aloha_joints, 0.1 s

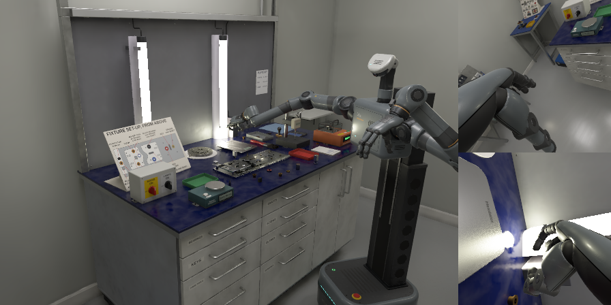R joints 53 85 -85 57 47 -35 46, 551 -810 83, -18 -55 -82, 86 -49 14, 18, tips 17 23 108, 26 70 109, 6 44 75, -13 40 66. L joints -14 76 56 126 88 -98 22, 405 451 326, 0 0 -100, -100 0 0, 96, tips 17 13 122, 29 -106 123, 6 -107 125, -18 -107 121. Torso joints 639. Base. Camera 1213 1513 733, -24 -92 -32, -97 25 0
[-0.246, 1.322, 0.974, 2.204, 1.535, -1.705, 0.382, 1.00, 0.017, 0.013, 0.122, 0.029, -0.106, 0.123, 0.006, -0.107, 0.125, -0.018, -0.107, 0.121, 0.922, 1.481, -1.482, 0.988, 0.813, -0.617, 0.798, 0.19, 0.017, 0.023, 0.108, 0.026, 0.070, 0.109, 0.006, 0.044, 0.075, -0.013, 0.040, 0.066, 0.639, 0.000, 0.000, 0.000]

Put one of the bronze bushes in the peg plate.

[-0.246, 1.322, 0.974, 2.204, 1.535, -1.705, 0.382, 1.00, 0.017, 0.013, 0.122, 0.029, -0.106, 0.123, 0.006, -0.107, 0.125, -0.018, -0.107, 0.121, 0.859, 1.446, -1.499, 0.917, 0.701, -0.647, 0.919, 0.19, 0.017, 0.022, 0.108, 0.026, 0.070, 0.108, 0.006, 0.044, 0.074, -0.013, 0.040, 0.066, 0.639, 0.000, 0.000, 0.000]
